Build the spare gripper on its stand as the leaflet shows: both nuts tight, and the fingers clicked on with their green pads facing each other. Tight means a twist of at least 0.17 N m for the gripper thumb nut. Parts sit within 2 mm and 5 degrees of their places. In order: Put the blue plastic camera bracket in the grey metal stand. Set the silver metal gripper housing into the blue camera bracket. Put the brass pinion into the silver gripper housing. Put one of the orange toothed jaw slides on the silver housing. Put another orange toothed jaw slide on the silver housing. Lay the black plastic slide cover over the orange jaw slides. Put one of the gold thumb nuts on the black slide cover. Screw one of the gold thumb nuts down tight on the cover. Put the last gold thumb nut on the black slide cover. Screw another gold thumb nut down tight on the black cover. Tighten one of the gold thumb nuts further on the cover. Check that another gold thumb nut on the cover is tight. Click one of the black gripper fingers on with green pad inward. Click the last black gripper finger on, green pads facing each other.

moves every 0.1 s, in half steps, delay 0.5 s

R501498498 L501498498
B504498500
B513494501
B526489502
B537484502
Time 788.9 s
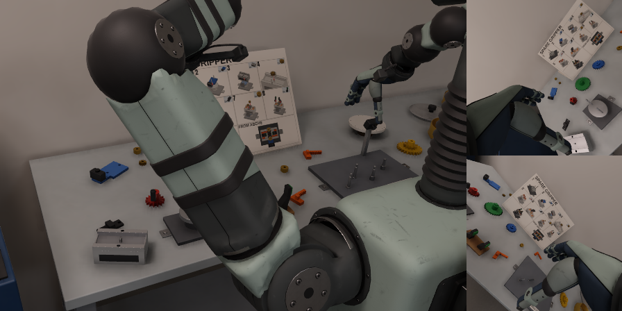C531 R581609485500600499456501590081t513490603i518589604m503590605r489590602e652545433 L483596450500600499544499410081t513510603i518411604m503411605r489410602e482542359

B546479502
L501504510 B549478503
R503500499 B549478503
B544481502
B535484502
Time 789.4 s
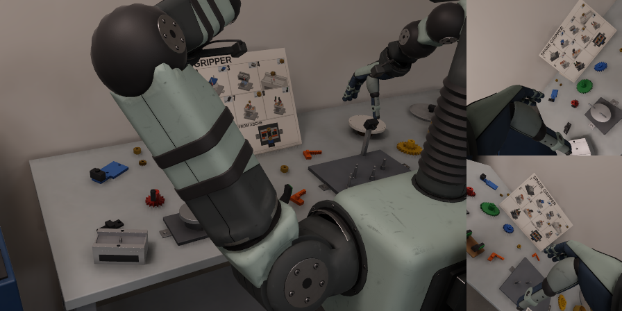C531 R580608494500600500456500590081t513490603i518589604m503590605r489590602e651545444 L482596458500600500544500410081t513510603i518411604m503411605r489410602e482542370

B524489502
B510495501
hold
hold
hold
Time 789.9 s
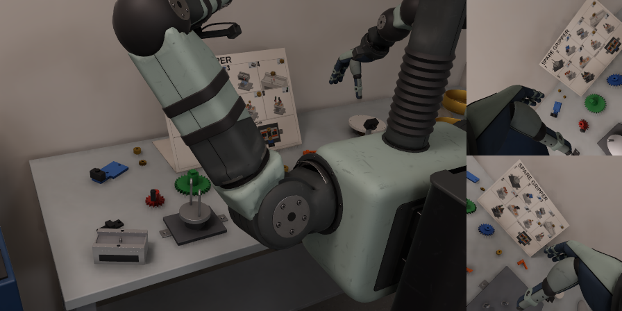C531 R578609521500600499455501589081t513490603i518589604m503590605r489590602e650545466 L481597484500600499545499411081t513510603i518411604m503411605r489410602e481542391

hold
hold
hold
hold
hold
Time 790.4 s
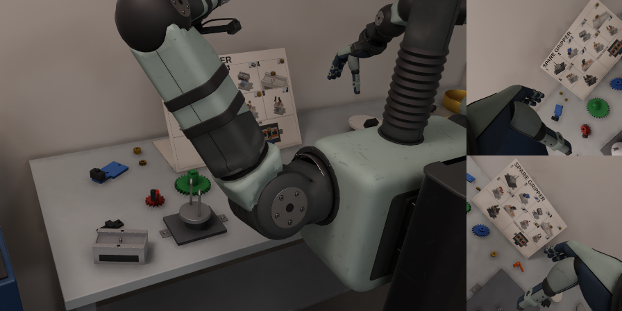C531 R578608523500600500455500589081t513490603i518589604m503590605r489590602e650545473 L481596486500600499545500411081t513510603i518411604m503411605r489410602e481542397

hold
hold
hold
Lr500506501
Li501500500m501500500r500528499
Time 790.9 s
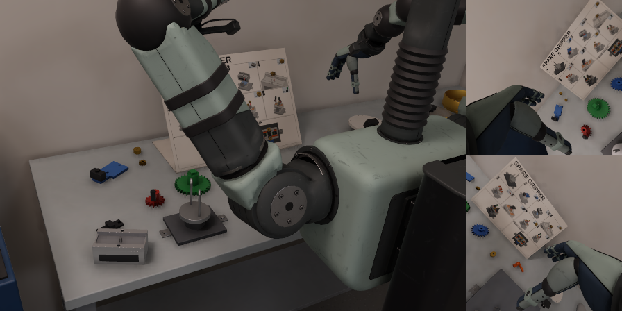C531 R578609524500600499455501589081t513490603i518589604m503590605r489590602e649545473 L480596487500600499545499411081t513510603i518411604m503411605r489410602e481542397

Li502500500r501552479
Lm502500500r502548457
Lr500527459
Lr500505475
Lr501501493
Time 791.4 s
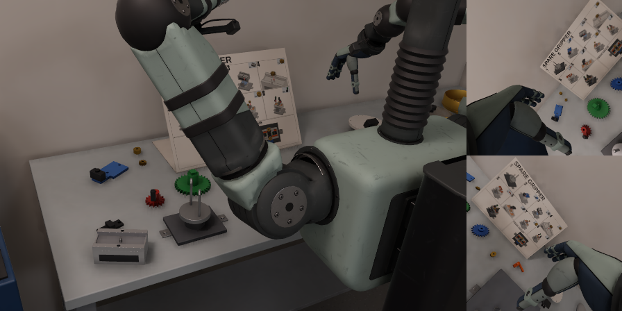C531 R578609524500600499455501589081t513490603i518589604m503590605r489590602e649545473 L480596488500600499545499411081t513510603i518411604m504411605r489420603e481542397

Lr501499496
R501502503500496500500 L493508500500498500500t500497501i500506501m500503500
R502508513500486500500e512524526 L477526507500492500500t500494501i500509501m500507500e476520521
R502514524500476500500e523542544 L457548517500488500500t500491501i500511501m500510500e465530531
R502522536500468500500e527556551 L439566524500484500500t500489500i500510500m500511500
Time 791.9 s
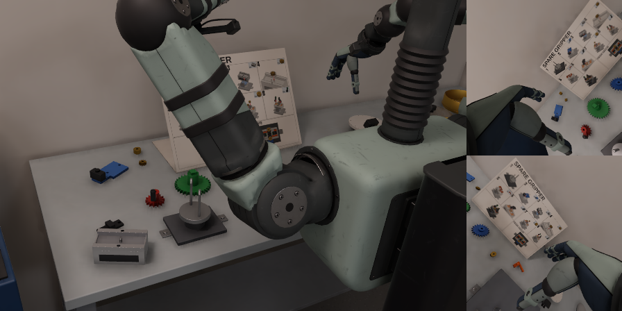C531 R578609524500600499455501589081t513490603i518589604m503590605r489590602e649545473 L480596487500600499545499411081t513511603i520411604m505411605r491467559e481542397

R502524539500464500500e526562550 L430576528500480500500t500489500i500504500m500510500
R506524534500462500500e523556539 L428578527502478501500t500496500i500504500m500505500
R511522525502460501500 L429578525502480501500t500498500i501500500m500501500
R515522514502460501500 L429576525502480501500t500494500i500503500m500502500r500500499e486530547
R519522504500462500500 L429578525502478501500t500499500i500500499m500501500
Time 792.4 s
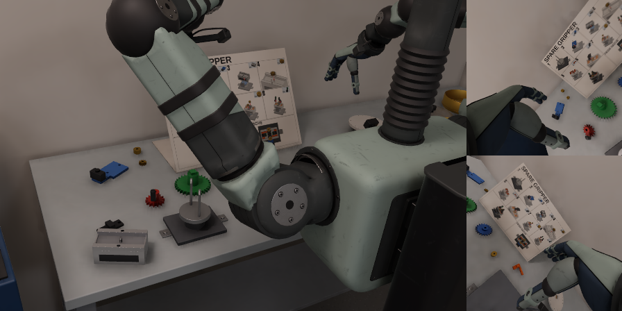C531 R578612529500600499441501581081t513490603i518589604m503590605r489590602e653553481 L472605491500600499552499415067t513501605i520423606m505421605r492466556e475547403

R522522494500462500500 L428578527500478500500t500496500i500502500m500502500
R526522488500460500500 L425580528501478498500t500501500i500501500
R531522479500460500500 L425578528503480499500i500501500r500500501
R533522473500460500500 L427578524502480501500
R533522468500460500500 L429580525502480501500i500499500
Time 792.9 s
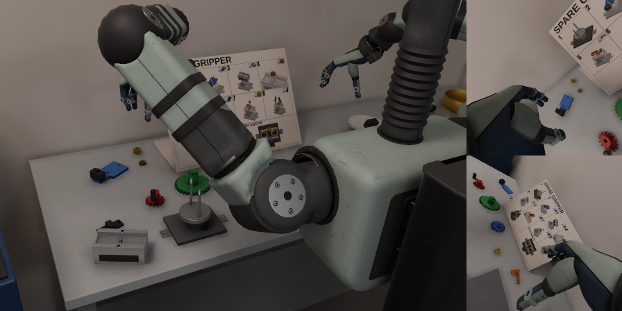C531 R581618535500600499417500555081t513490603i518589604m503590605r489590602e659564487 L453626498500600499567500426054t513493605i520427605m505427605r492466555e471555414

R531522472501462498500e518530501 L435578524502480501500i500499500
R525520478501466498500e509530508 L448576518502480501500
R517522482500472500500e503518507 L465568512502484501500
R509520489500478500500e496504507 L484556504500490500500
R503514495500486500500 L497538498
